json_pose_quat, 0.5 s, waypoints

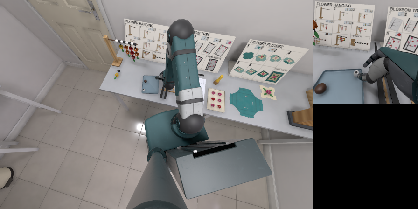R 547 11 55, 44 43 -79, 76 -64 7, 14, tips 16 26 124, 15 67 125, 6 43 74. Base. Camera -5 161 836, 35 -8 -93, -22 -97 0
{"arm": {"position": [0.547, 0.011, 0.055], "rotation": [0.107, -0.853, -0.408, -0.308], "gripper": 0.014, "thumb": [0.016, 0.026, 0.124], "index": [0.015, 0.067, 0.125], "middle": [0.006, 0.043, 0.074]}, "base": [0.000, 0.000, 0.000]}

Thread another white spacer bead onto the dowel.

{"arm": {"position": [0.565, 0.029, 0.022], "rotation": [0.114, -0.845, -0.425, -0.305], "thumb": [0.015, 0.026, 0.124], "middle": [0.006, 0.044, 0.074]}}
